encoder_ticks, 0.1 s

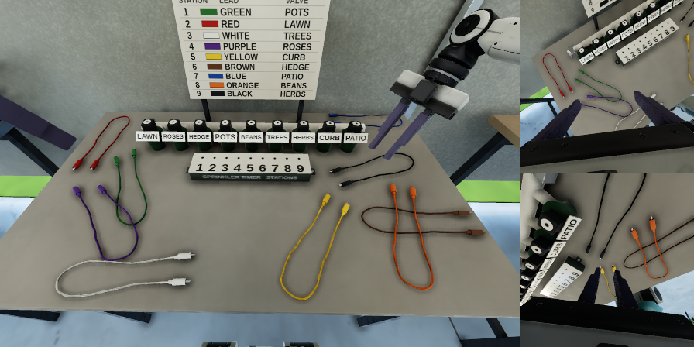R joints 102 38 -118 49 136 -95 62, 529 -297 135, -27 40 -88, -83 -56 0, 32. L joints 151 78 -126 111 107 -89 6, 427 368 278, 31 -15 -94, -43 -90 0, 128. Torso joints 330. Base. Head 0 50. Camera 147 0 495, 64 0 -76, 0 -100 0
3213,2482,704,2608,3601,969,2753,32,3765,2935,617,3309,3269,1038,2119,128,330,0,0,2048,2050,2615

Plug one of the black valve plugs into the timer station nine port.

3141,2508,733,2580,3655,1011,2800,32,3765,2935,617,3309,3269,1038,2118,128,330,0,0,2048,2051,2614
